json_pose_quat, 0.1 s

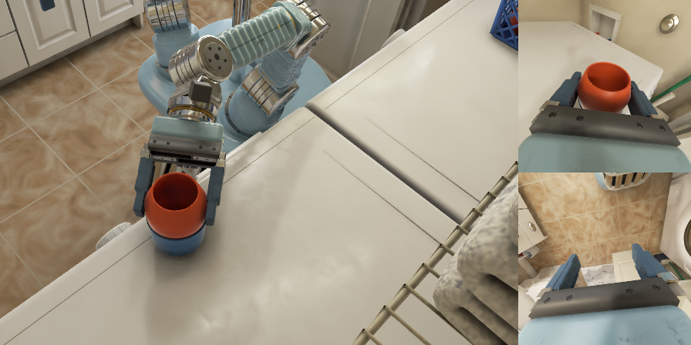R 424 -203 905, 0 0 -100, 0 100 0, 94. L 614 515 1054, 74 62 -26, 64 -77 0, 81. Camera 839 819 1645, -47 -37 -80, -70 71 9
{"right": {"position": [0.424, -0.203, 0.905], "rotation": [0.000, 0.000, -1.000, 0.000], "gripper": 0.094}, "left": {"position": [0.614, 0.515, 1.054], "rotation": [0.206, -0.745, -0.272, -0.573], "gripper": 0.081}}

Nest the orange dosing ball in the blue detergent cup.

{"right": {"position": [0.424, -0.202, 0.905]}, "left": {"position": [0.616, 0.516, 1.053], "rotation": [0.206, -0.746, -0.272, -0.573], "gripper": 0.094}}
